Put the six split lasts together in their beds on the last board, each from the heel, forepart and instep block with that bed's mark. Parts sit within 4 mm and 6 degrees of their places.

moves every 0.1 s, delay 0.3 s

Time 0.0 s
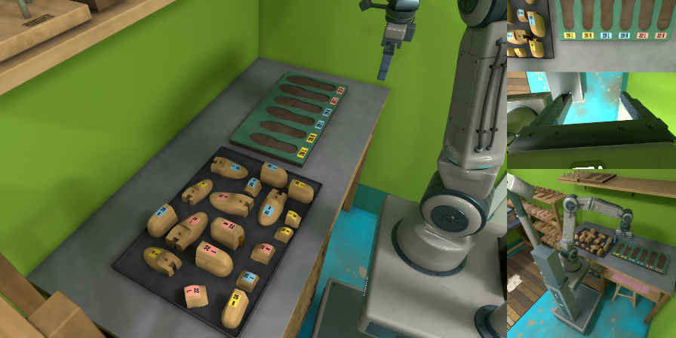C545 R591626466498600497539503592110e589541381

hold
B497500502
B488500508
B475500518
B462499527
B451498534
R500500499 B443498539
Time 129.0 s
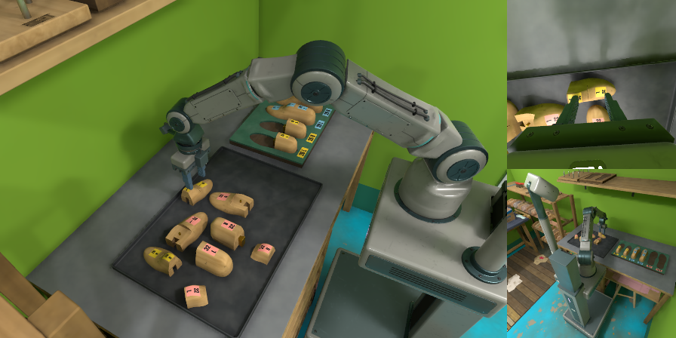C545 R460692422498600497552504585049e532584399

R500490500501512499500
R500490500500520500500
R500495500500527500500
R499498499500531500500
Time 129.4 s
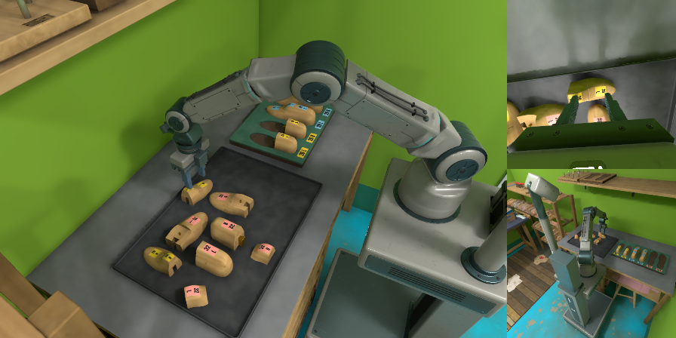C545 R459691422498600498556503583049e532584398

R500499499500533500500
R500498500500533500500
R500498500500533500500
R499498500500533500500
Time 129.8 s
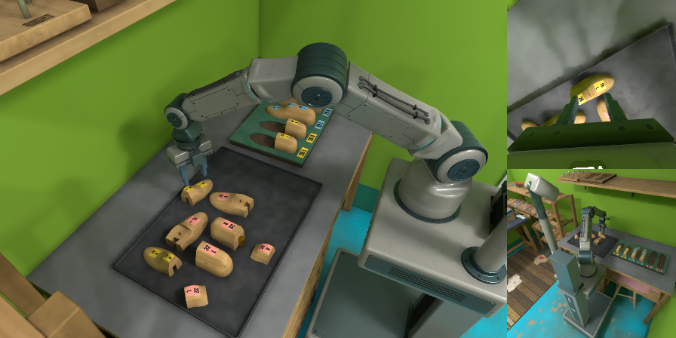C545 R459689422497600498584503554049e532584395

R500499499500532500500
R500499499500532500500
R500499499500532500500e498505487
R500499500501531500500
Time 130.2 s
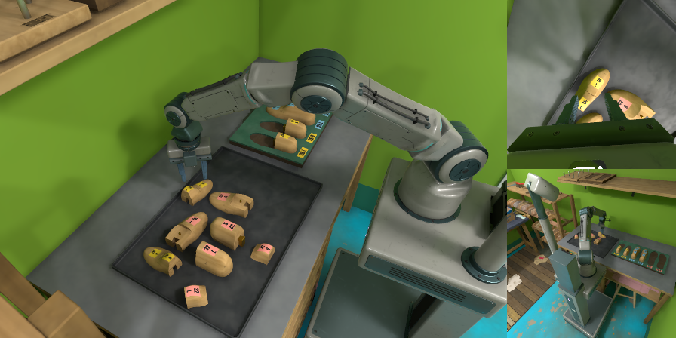C545 R458688422497600500600503509049e532585392

R499500500501527500500
R500502500500521500500
R500505500500514500500
R500506500500509500500
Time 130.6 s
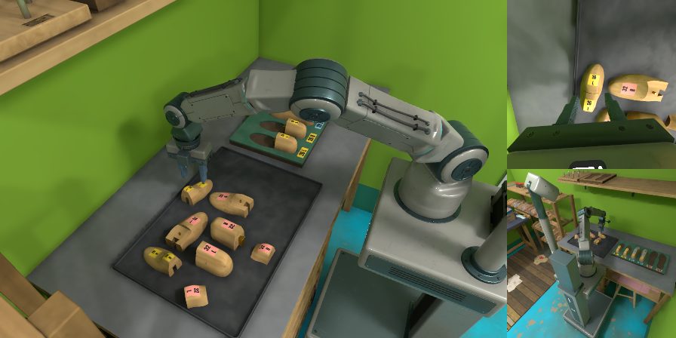C545 R458688422497600502593503465049e531587387

R500505500
R500504500
R500502500500500500500
hold
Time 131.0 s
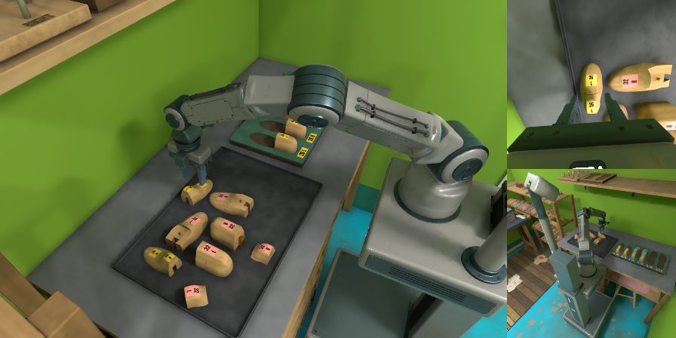C545 R458690422498600502585503447049e530589386

hold
hold
R500508500500501500512
R500516500
R500524500500501500500
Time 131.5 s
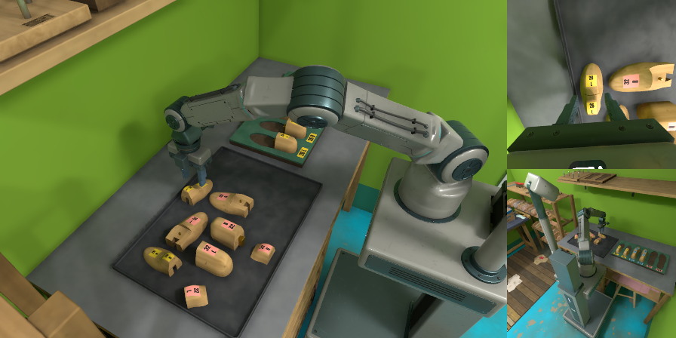C545 R458690422498600502585503447049e530589386

R500526500
R501522500
R500515500
R500508501
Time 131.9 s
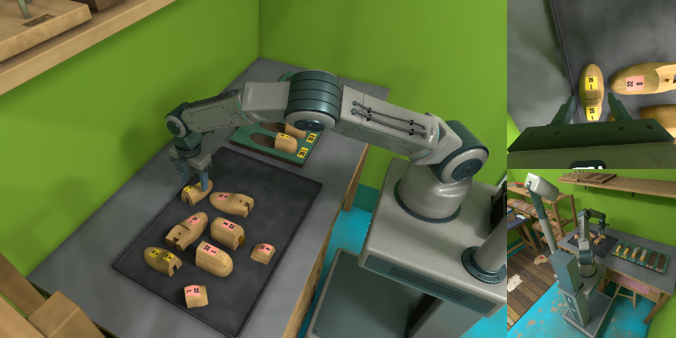C545 R457696422498600502584503446061e528592386

R500505501
hold
R500501500
hold
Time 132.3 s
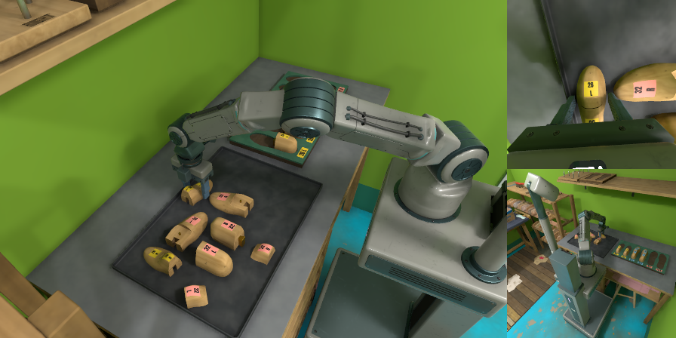C545 R458703422498600502584503446061e527596386

hold
R501499500500500500491
hold
hold
R500500500
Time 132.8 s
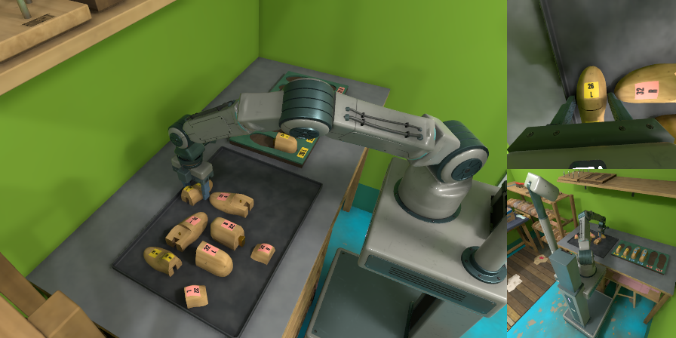C545 R457704422498600502584503446061e526596386

R500500500500501500495
hold
hold
R501493501500499500500
R503485503500497500500
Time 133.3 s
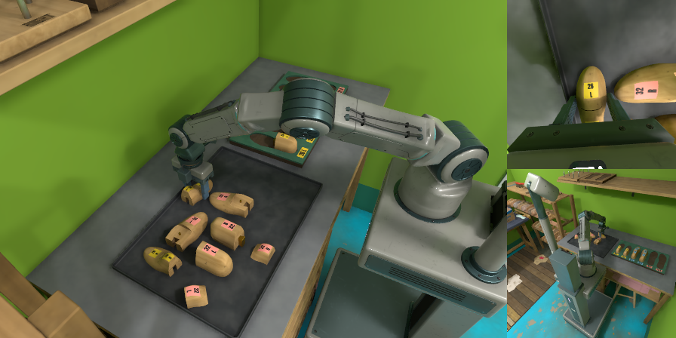C545 R458704422498600502584503445056e526596386

R509480510500491500500
R515480517500485500500
R522485525499479500500
R527491530500475500500
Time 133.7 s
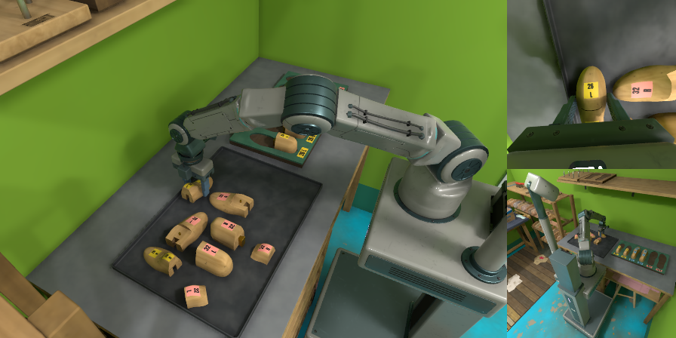C545 R459700423498600502585503448056e527594386

R530495533500474500500
R530495533500473500500
R530495533500473500500
R529495532500473500500e512485522
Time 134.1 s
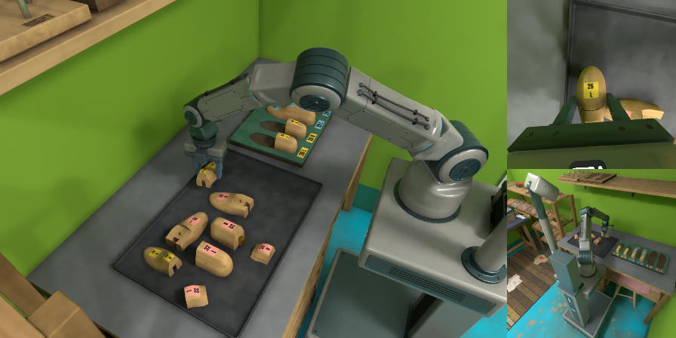C545 R468695433497600501597504477056e532585393

R529495532500473499500
R529495533500473499500
R529495533500473500500
R529495532500473500500
